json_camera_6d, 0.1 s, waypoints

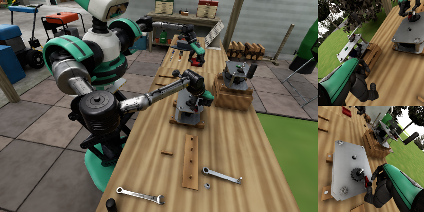R 181 10 757, -5 78 62, 77 -36 52, 11, tips 18 28 106, 18 65 107, 7 44 66, -10 42 59, -22 41 53. L 236 -267 1038, -5 78 62, -76 -43 49, 21, tips 17 -22 107, 17 -72 108, 6 -44 74, -10 -40 66, -22 -39 59. Base. Camera 1447, 5 -78 -62
{"right": {"position": [0.181, 0.010, 0.757], "rotation": [-0.634, -0.506, 0.584, 0.771, -0.365, 0.521], "gripper": 0.011, "thumb": [0.018, 0.028, 0.106], "index": [0.018, 0.065, 0.107], "middle": [0.007, 0.044, 0.066], "ring": [-0.010, 0.042, 0.059], "little": [-0.022, 0.041, 0.053]}, "left": {"position": [0.236, -0.267, 1.038], "rotation": [-0.651, 0.447, -0.614, -0.758, -0.434, 0.487], "gripper": 0.021, "thumb": [0.017, -0.022, 0.107], "index": [0.017, -0.072, 0.108], "middle": [0.006, -0.044, 0.074], "ring": [-0.010, -0.040, 0.066], "little": [-0.022, -0.039, 0.059]}, "base": [0.000, 0.000, 0.000]}

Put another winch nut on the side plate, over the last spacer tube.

{"right": {"position": [0.182, 0.002, 0.742], "rotation": [-0.634, -0.506, 0.584, 0.771, -0.365, 0.521], "gripper": 0.012, "thumb": [0.018, 0.027, 0.106], "index": [0.018, 0.064, 0.107], "middle": [0.007, 0.044, 0.071], "ring": [-0.011, 0.041, 0.064], "little": [-0.021, 0.041, 0.056]}, "left": {"position": [0.236, -0.267, 1.038], "rotation": [-0.660, 0.441, -0.608, -0.750, -0.440, 0.495], "gripper": 0.020, "thumb": [0.017, -0.023, 0.107], "index": [0.016, -0.072, 0.108], "middle": [0.006, -0.044, 0.074], "ring": [-0.010, -0.040, 0.066], "little": [-0.021, -0.039, 0.059]}, "base": [0.000, 0.000, 0.000]}
